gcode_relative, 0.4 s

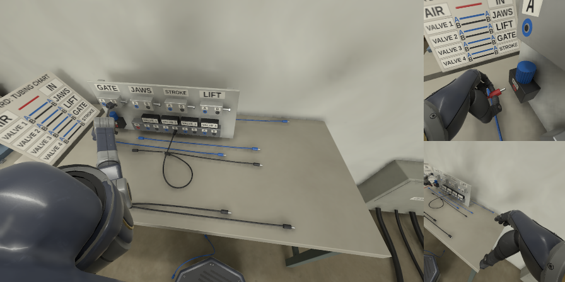R 377 -482 1271, 1 45 -90, 82 51 26, 96, tips 15 -12 123, 21 106 124, 4 106 125, -13 107 122, -28 104 102. L 430 755 901, 46 15 -87, 31 -95 0, 2, tips 19 -35 105, 19 -57 107, 6 -45 62, -10 -43 56, -22 -42 51. Base. Head 25 48. Camera 104 33 1513, 61 28 -74, 42 -91 0

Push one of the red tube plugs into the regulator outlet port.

T2 G91 G1 X1.0 Y0.0 Z-0.4 A0.0 B0.0 C0.0 S0.0
T2 M100 (thumb) -1.0 5.5 3.6
T2 M100 (index) -1.0 -5.1 4.1
T2 M100 (middle) 0.0 0.0 1.1
T2 M100 (little) -0.4 0.1 1.1
